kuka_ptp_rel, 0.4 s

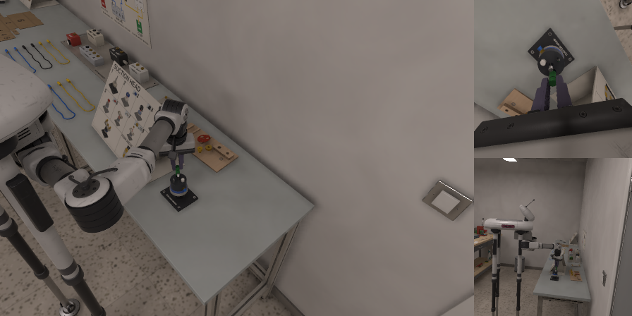R joints 109 104 -85 126 -76 85 153, 516 -264 144, 0 0 -100, -71 71 0, 13. Torso joints 676. Base. Camera -53 -735 935, 64 29 -71, 50 -86 10

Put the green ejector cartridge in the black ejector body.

PTP_REL {A1 -0.12, A2 -1.10, A3 -2.60, A4 0.71, A5 -2.46, A6 -1.54, A7 0.43}
GRIP(0.4)
